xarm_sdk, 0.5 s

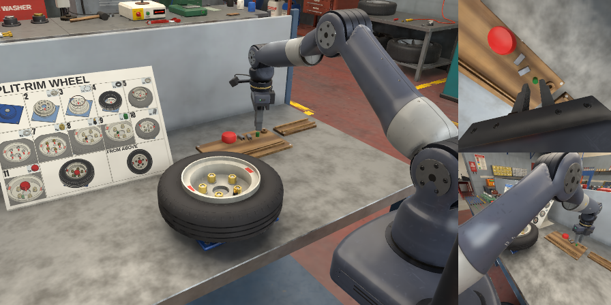R 692 -57 53, 0 0 -100, 86 -52 0, 22. Base. Camera -202 661 573, 73 -49 -48, -55 -83 2
arm.set_servo_cartesian([691.9, -57.0, 52.9, -179.9, -0.2, 59.0])
arm.set_gripper_position(169)
base.move(0.0, 0.0, 0.0)

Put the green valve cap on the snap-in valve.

arm.set_servo_cartesian([692.7, -56.1, 32.0, -179.9, -0.2, 59.0])
